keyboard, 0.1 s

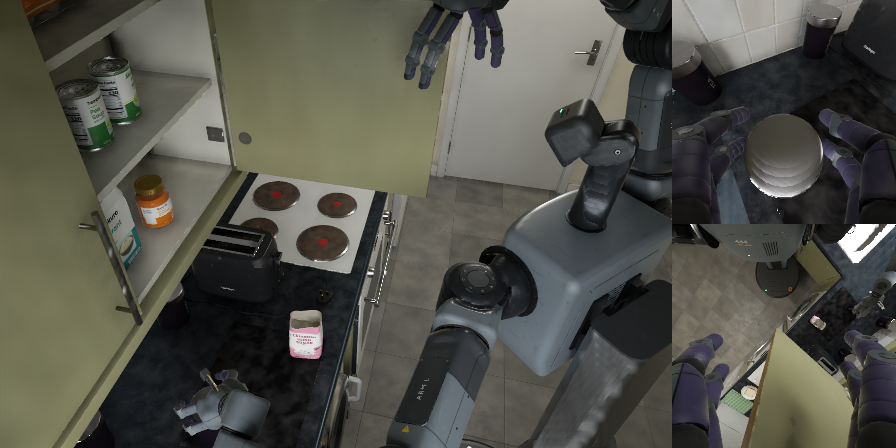R 224 402 913, 0 100 0, -85 0 -52, 151, tips 22 -87 176, 22 87 176, -22 87 176, -22 -87 176. L -312 1125 643, -52 69 51, 71 0 71, 88, tips 22 54 176, 22 -53 176, -22 -58 176, -22 57 176. Camera 1278, 0 66 75, 100 0 0

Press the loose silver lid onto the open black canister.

L> f3 middle 0 1 -1
